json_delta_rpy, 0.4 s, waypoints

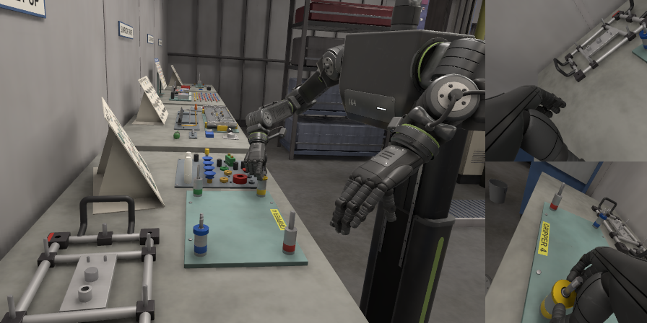R 309 -208 917, -16 14 -98, 61 80 1, 19, tips 14 16 91, 14 59 92, 5 37 59, -8 34 53, -18 34 47. L 398 365 1061, 0 0 -100, -100 0 0, 81, tips 13 10 103, 18 -89 104, 3 -90 105, -11 -90 102, -24 -88 86. Base. Camera 753 758 1283, -35 -90 -28, -94 34 6

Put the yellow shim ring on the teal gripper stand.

{"right": {"position": {"x": 0.1, "y": 0.0, "z": -0.1}, "grip": 0.85, "thumb": {"thumb_x": 0.4, "thumb_y": -22.4, "thumb_z": 13.4}, "index": {"index_x": 3.3, "index_y": 27.2, "index_z": 13.0}, "middle": {"middle_x": -0.6, "middle_y": 41.9, "middle_z": 45.5}, "ring": {"ring_x": 0.0, "ring_y": 0.0, "ring_z": 0.9}, "little": {"little_x": -0.1, "little_y": -0.5, "little_z": 0.3}}, "left": {"position": {"x": -0.2, "y": 0.0, "z": 0.1}}}
